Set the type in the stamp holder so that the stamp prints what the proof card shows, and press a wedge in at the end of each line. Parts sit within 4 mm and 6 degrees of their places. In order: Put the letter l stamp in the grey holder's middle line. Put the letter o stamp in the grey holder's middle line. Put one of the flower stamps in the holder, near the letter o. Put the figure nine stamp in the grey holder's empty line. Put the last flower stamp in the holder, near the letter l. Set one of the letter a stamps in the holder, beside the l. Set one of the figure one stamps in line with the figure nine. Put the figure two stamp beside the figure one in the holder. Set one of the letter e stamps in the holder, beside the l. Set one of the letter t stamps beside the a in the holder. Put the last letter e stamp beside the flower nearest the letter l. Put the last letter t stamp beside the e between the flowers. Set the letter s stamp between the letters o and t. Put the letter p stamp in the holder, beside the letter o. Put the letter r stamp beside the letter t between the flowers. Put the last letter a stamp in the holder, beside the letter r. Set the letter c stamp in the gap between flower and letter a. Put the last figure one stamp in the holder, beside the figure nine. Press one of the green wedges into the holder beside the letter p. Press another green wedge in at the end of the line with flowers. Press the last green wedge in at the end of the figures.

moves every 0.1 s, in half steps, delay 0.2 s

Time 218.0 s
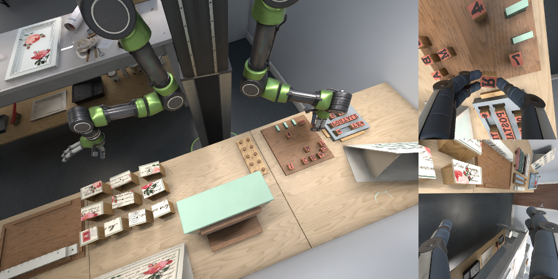C563 R341676324433565463443424469126t500425646i512574647m488574647e442646380 L613713374500599483502517599023t500521645i512480646m488481646e531647391

L521500502488448498500
L521502502488448498500
L521500502488448495500
L523500504488448495500
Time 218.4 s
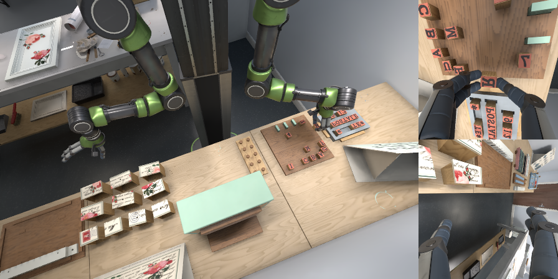C563 R341676324433565463443424469126t500425646i512574647m488574647e442646380 L617713374506597477474523594023t500521645i512480646m488481646e534648390

L521500502488448495500
L523500501490448494500
L523500501492448494500
L523498501494448495500
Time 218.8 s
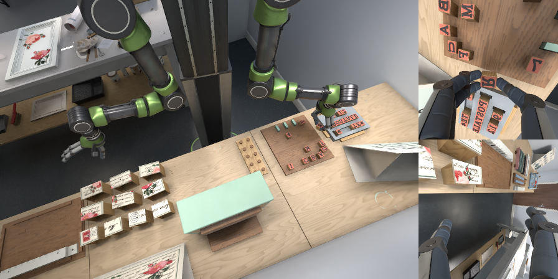C563 R341676324433565463443424469126t500425646i512574647m488574647e442646380 L621713374516595474450530581023t500521645i512480646m488481646e536648390

L523498501494448495500
L524498502494448495500
L526500501495446493500
L524500499497446495500
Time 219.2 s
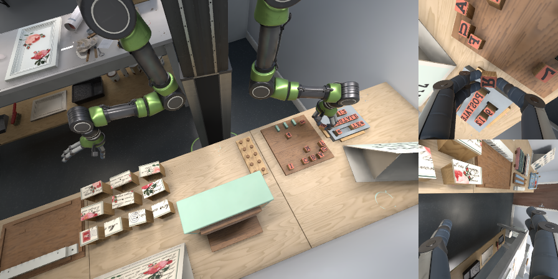C563 R341676324433565463443424469126t500425646i512574647m488574647e442646380 L625713374526594477430535562023t500521645i512480646m488481646e538648389

L523500498497446497500
L521500500498448499500
L524498499498448499500
L524498499498448499500
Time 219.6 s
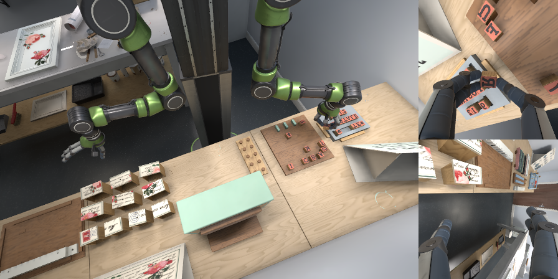C563 R341676324433565463443424469126t500425646i512574647m488574647e442646380 L629714374534593485416538538023t500521645i512480646m488481646e540648389

L524498499500446500500
L524500499500446500500
L524500499500446500500
L524500499499448502500
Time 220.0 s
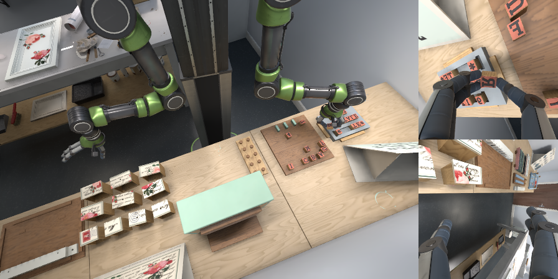C563 R341676324433565463443424469126t500425646i512574647m488574647e442646380 L633713374538593495408538512023t500521645i512480646m488481646e544647388

L524500502497448503500
L524498502498448506500
L524498502496448507500
L526496501496448507500
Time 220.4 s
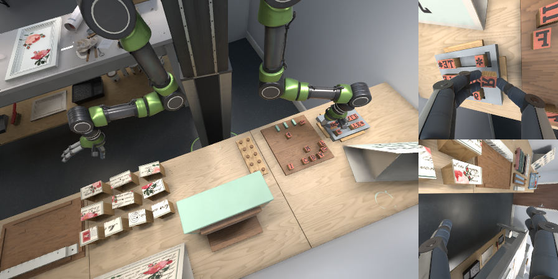C563 R341676324433565463443424469126t500425646i512574647m488574647e442646380 L637714375537593506408537485023t500521645i512480646m488481646e548647388

L524498499496448507500
L526498501496448507500
L526500501496448507500
L526498501494448508500
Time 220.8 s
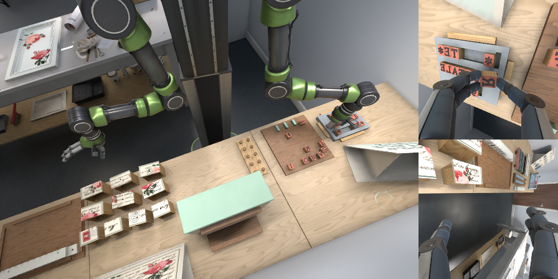C563 R341676324433565463443424469126t500425646i512574647m488574647e442646380 L641713375530594514415533458023t500521645i512480646m488481646e555646387

L526498501492448509500
L526498501491448508500
L526498501489448509500
L524498499489448507500
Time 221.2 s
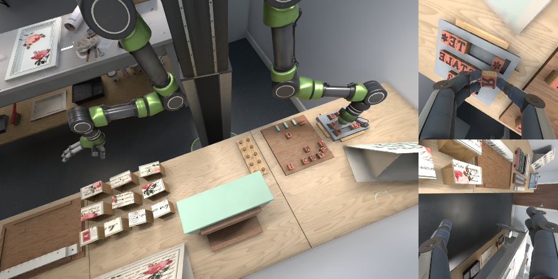C563 R341676324433565463443424469126t500425646i512574647m488574647e442646380 L644714375520596519429528435023t500521645i512480646m488481646e562645386

L524496499489448507500
L523496501489448507500
L523498501488448505500
L524496502486448504500
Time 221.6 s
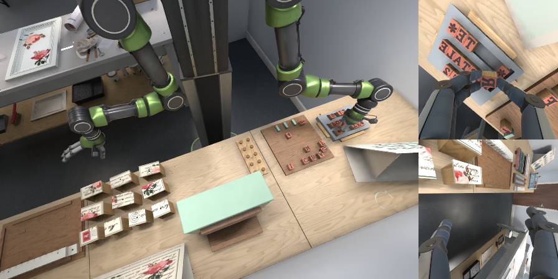C563 R342676324433565463443424469126t500425646i512574647m488574647e442646380 L648714375511598518450521416023t500521645i512480646m488481646e567643387

L523498504486448504500
L526496504487448502500
L523498504487448502500
L524500502489448501500
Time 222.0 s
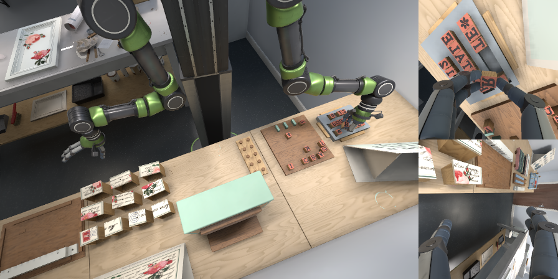C563 R342676324433565463443424469126t500425646i512574647m488574647e442646380 L652713375503599513476513404023t500521645i512480646m488481646e570642388

L523500501490448499500
L523498501491450498500
L521498502491452498500
L519504503494456498500
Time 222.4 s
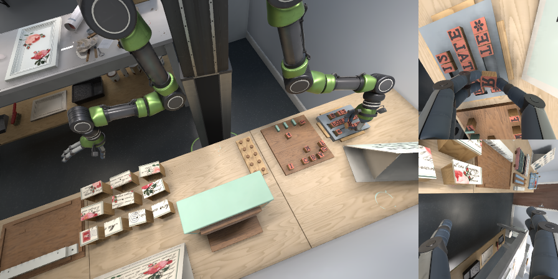C563 R342676324433565463443424469126t500425646i512574647m488574647e442646380 L656714375500600508505508400023t500521645i512480646m488481646e571642389

L516512503496464499500
L510520503498474499500
L506522502
L502522501
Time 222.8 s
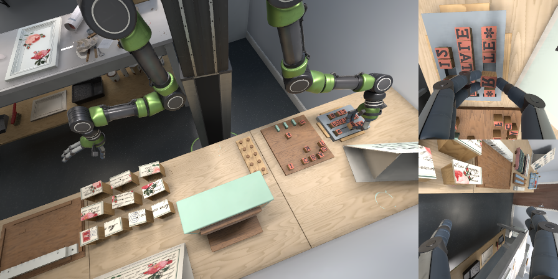C563 R341676324433565463443424469126t500425646i512574647m488574647e442646380 L659715375499600504528504404023t500521645i512480646m488481646e571642389

L498518499
L498512499
L497506500500498500500
hold
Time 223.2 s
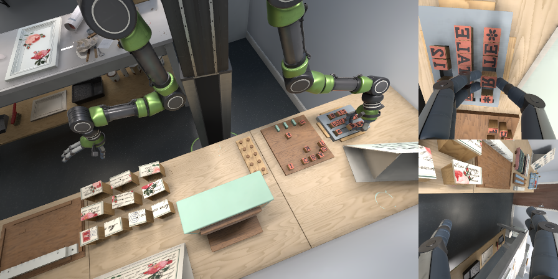C563 R342676324433565463443424469126t500425646i512574647m488574647e442646380 L660719375499600504532504405023t500521645i512480646m488481646e571641389

L499498502
hold
hold
hold
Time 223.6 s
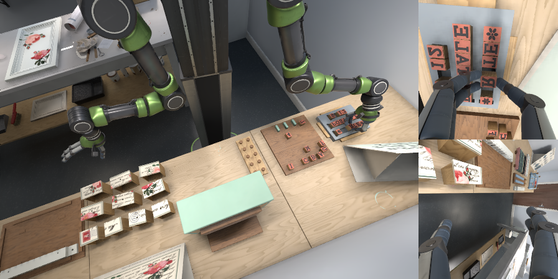C563 R342676324433565463443424469126t500425646i512574647m488574647e442646380 L660719375499600504533504406023t500521645i512480646m488481646e571641389

hold
hold
L497496500
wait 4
L500500503504502498500
L503504503511502499500
L504506501517504499500i500507498m500506499
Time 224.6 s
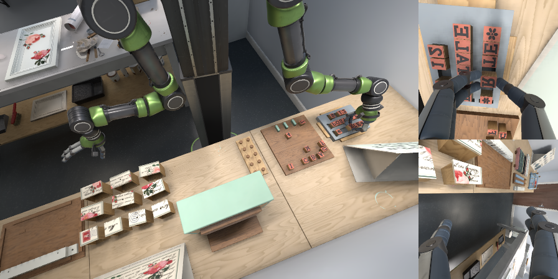C563 R342676324433565463443424469126t500425646i512574647m488574647e442646380 L659719375499600504533504406023t500521645i512480646m488481646e571642389

L504506498518502500500
L501504498514502502500
L500504497509500502500
L498504499
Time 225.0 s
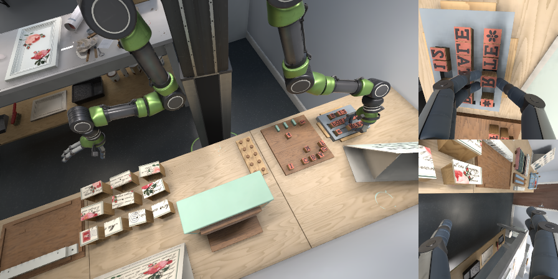C563 R342676324433565463443424469126t500425646i512574647m488574647e442646380 L660720375499599512531512406023t500521645i512480646m488481647e572641388

hold
L498502499
hold
L498500499498500499500
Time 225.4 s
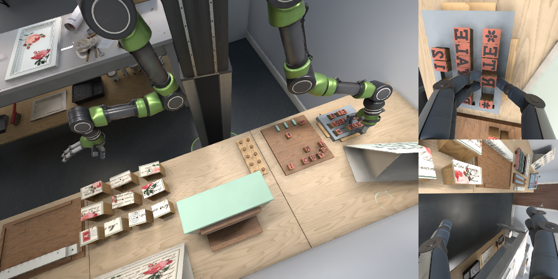C563 R342676324433565463443424469126t500425646i512574647m488574647e442646380 L660721375498599515531515406023t500521645i512480646m488481647e573641387

L499502502496500499500
L497504503493500496500
L498506506488500495500
L496506507487500494500
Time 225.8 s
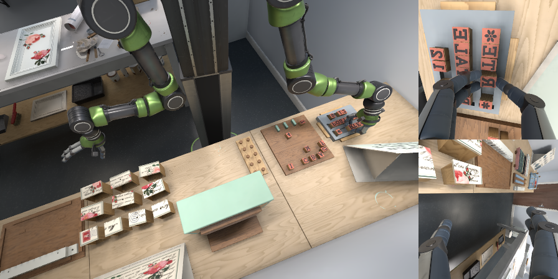C563 R341676324433565463443424469126t500425646i512574647m488574647e442646380 L660721375499599514531514406023t500521645i512480646m488481647e573641388

L496506507487500494500
L498504506490500497500
L500502506
L505502507
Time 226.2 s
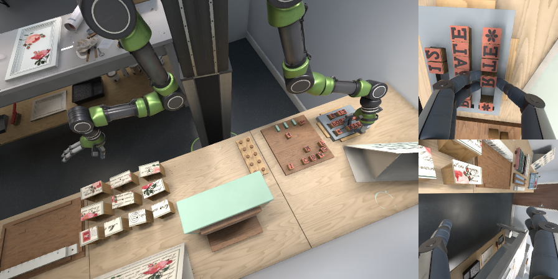C563 R342676324433565463443424469126t500425646i512574647m488574647e442646380 L660722375502600507532506405023t500521645i512480646m488481647e571641389

L507500504
L507500504
L507500504
L505500504
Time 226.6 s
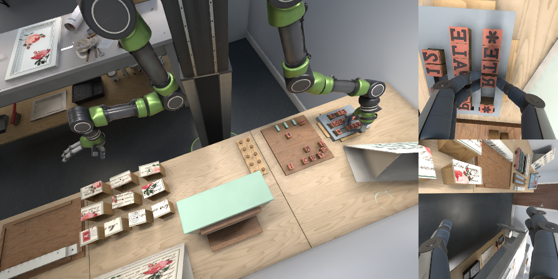C563 R341676324433565463443424469126t500425646i512574647m488574647e442646380 L661723376502600506532505405023t500521645i512480646m488481647e572641389

L503500503
hold
hold
hold
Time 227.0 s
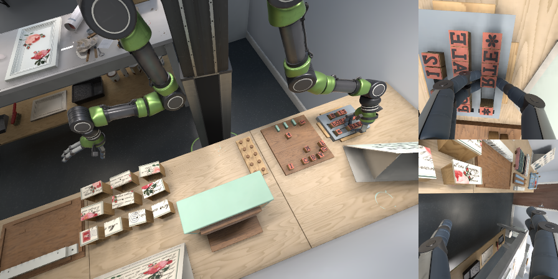C563 R341676324433565463443424469126t500425646i512574647m488574647e442646380 L662723376502600506532505405023t500521645i512480646m488481647e573640389

Lt500496499i500504499m500503499
Lt500501500i500501500m500501500
Lt500502500i500498500m500498500
Lt500503500i500497500m500497500
hold
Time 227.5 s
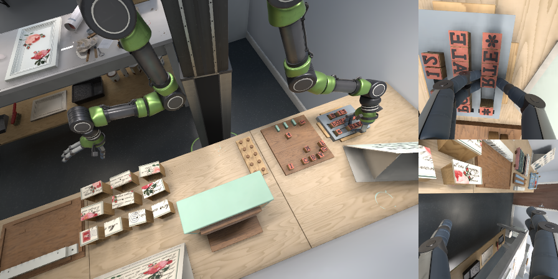C563 R341676324433565463443424469126t500425646i512574647m488574647e442646380 L662723376502600506532505405026t500523645i512479647m488479647e574640390

Lt500501500
Lt500499500m500498500
Lm500498500
hold
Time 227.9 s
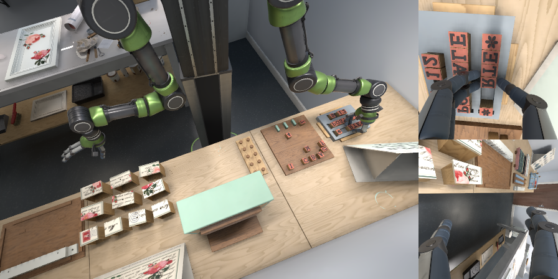C563 R342676324433565463443424469126t500425646i512574647m488574647e442646380 L662723376502600506532505405029t500524645i512477647m488479647e574640390

Lm500498501
Lm500497501
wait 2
L499490502
L497480503m500497500
L496466502m500497500
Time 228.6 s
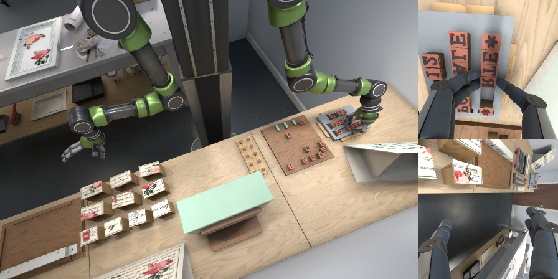C563 R342676324433565463443424469126t500425646i512574647m488574647e442646380 L662723376502600506532505405028t500523645i512477647m488478647e574640389

L493460499t500501500
L484466491m500500499
L470476480
L450486463499498502500m500501500
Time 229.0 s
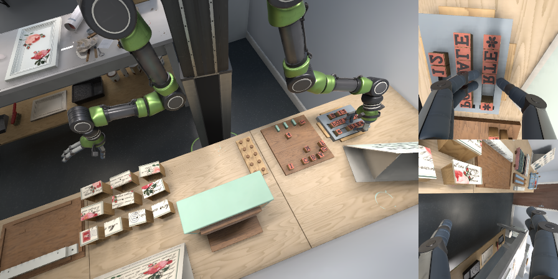C563 R342676324433565463443424469126t500425646i512574647m488574647e442646380 L661717376502600505532505405030t500524645i512477647m488475647e571641389

L430492446499496502500t500501500
L413494432499494502500
L400496423499494502500
L392496420499494502500
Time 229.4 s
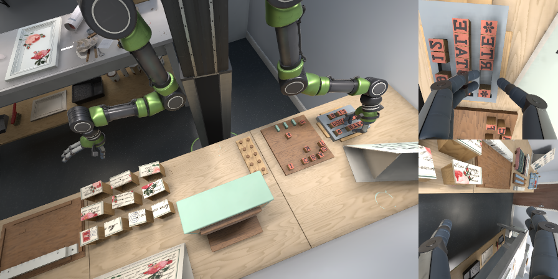C563 R342676324433564463443424469126t500425646i512574647m488574647e442646380 L652716368501600505533505406031t500525645i512477647m488476647e561645388

L389498417499494502500i500499500
L391500416499494502500
L391502416497494503500
L395502419497494503500
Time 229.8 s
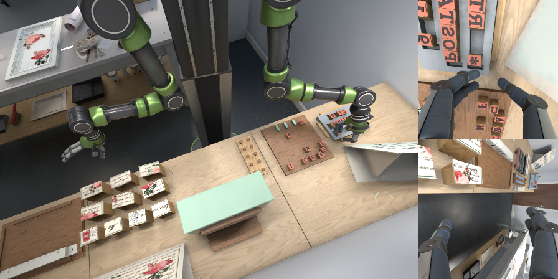C563 R341676324433565463443424469126t500425646i512574647m488574647e442646380 L638716357500600505536505407031t500525645i512477647m488476647e546647387

L404502427
L420504440499496502500
L439508454499496502500
L462508471
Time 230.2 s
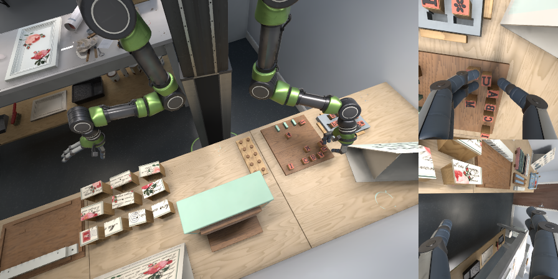C563 R341676324433565463443424469126t500425646i512574647m488574647e442646380 L621716344499600505539505408031t500525645i512476647m488476647e536648390

L482508485
hold
hold
L499500502
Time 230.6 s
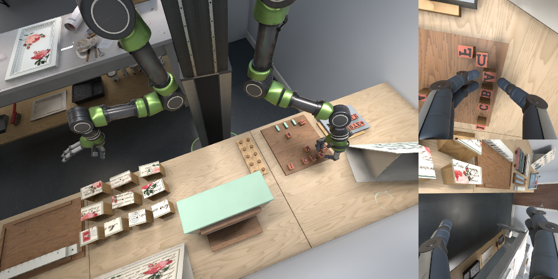C563 R341676324433565463443424469126t500425646i512574647m488574647e442646380 L615717338499600504540505409031t500525645i512476647m488476647e534648391

hold
hold
L499508502499500502500
L499516502
L500524500
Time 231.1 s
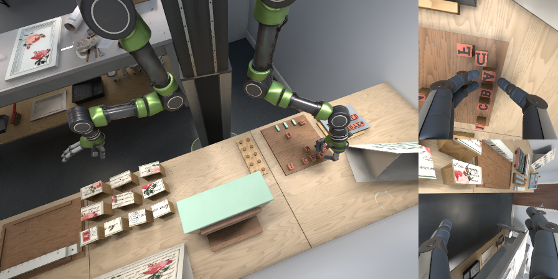C563 R341676324433565463443424469126t500425646i512574647m488574647e442646380 L615718338498600504540504408031t500525645i512476647m488476647e533648391

L502528501
L502526501
L500520503
L500512503
